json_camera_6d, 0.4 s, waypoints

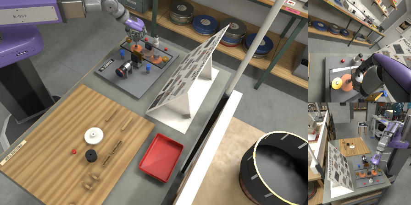R -88 -324 1104, -6 55 83, 98 -12 15, 25, tips 15 27 121, 23 67 123, 6 67 122, -8 29 70, -16 30 61. Base. Camera 842, 6 -56 -83
{"arm": {"position": [-0.088, -0.324, 1.104], "rotation": [-0.181, -0.824, 0.537, 0.982, -0.118, 0.151], "gripper": 0.025, "thumb": [0.015, 0.027, 0.121], "index": [0.023, 0.067, 0.123], "middle": [0.006, 0.067, 0.122], "ring": [-0.008, 0.029, 0.070], "little": [-0.016, 0.030, 0.061]}, "base": [0.000, 0.000, 0.000]}

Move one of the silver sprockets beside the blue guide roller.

{"arm": {"position": [-0.088, -0.328, 1.096], "rotation": [-0.181, -0.824, 0.537, 0.981, -0.117, 0.151], "gripper": 0.010, "thumb": [0.016, 0.041, 0.117], "index": [0.022, 0.060, 0.121], "middle": [0.006, 0.060, 0.120], "ring": [-0.008, 0.029, 0.065], "little": [-0.016, 0.030, 0.059]}, "base": [0.000, 0.000, 0.000]}
